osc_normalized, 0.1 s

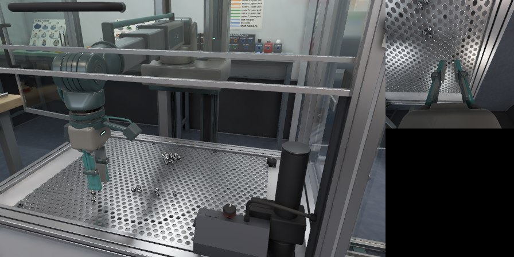R 803 80 56, 0 1 -100, 100 7 0, 19. Camera 1221 408 382, -88 -25 -39, -27 96 0

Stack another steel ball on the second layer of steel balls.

[0.003, -0.003, -0.006, -0.007, -0.007, -0.009, 0.60]
